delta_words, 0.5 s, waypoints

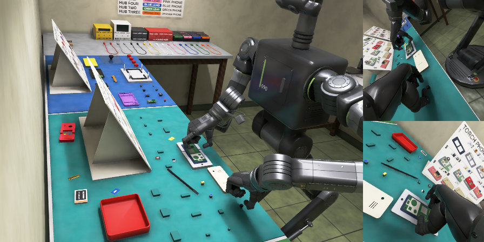R 126 599 918, -5 100 0, -93 -5 -36, 30, tips 16 16 107, 16 78 107, 6 44 74, -10 40 66, -22 39 59. L 253 609 674, 0 100 0, 38 0 -92, 8, tips 17 -31 107, 18 -63 108, 6 -44 74, -10 -40 66, -21 -39 59. Base. Camera 634, 6 47 88, 99 -12 0

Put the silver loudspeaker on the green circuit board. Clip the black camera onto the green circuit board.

R left 12 up 5 near 2 cw 3 tipright 1 close 2t500502499i500497500m500500500r500500500l500500500 L down 1 close 1t500500500i500500500m500500501r500500500l500500500 B500500500
